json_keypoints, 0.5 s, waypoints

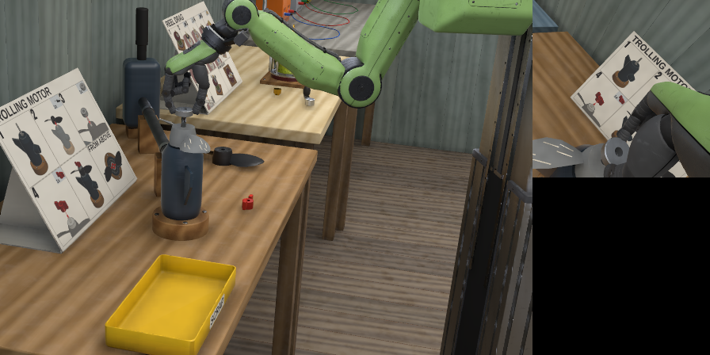R 558 -157 269, 0 0 -100, 100 -1 0, 18, tips 15 23 124, 15 68 125, 7 44 65, -10 41 58. Base. Camera 635 1413 726, -15 -92 -36, -99 14 7
{"arm": {"points": [557.4, -157.7, 389.1, 538.6, -157.3, 269.1, 576.6, -157.7, 269.2], "thumb": [15.1, 23.1, 124.0], "index": [14.6, 68.2, 125.0], "middle": [6.7, 44.0, 65.1], "ring": [-10.1, 41.4, 57.5]}, "base": [0.0, 0.0, 0.000]}

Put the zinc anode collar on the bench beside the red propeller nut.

{"arm": {"points": [504.3, -181.1, 409.1, 492.2, -179.1, 289.2, 515.9, -181.7, 289.1], "thumb": [16.2, 39.6, 120.1], "index": [17.0, 52.3, 120.8], "middle": [6.7, 44.0, 63.1], "ring": [-10.1, 42.2, 56.1]}}
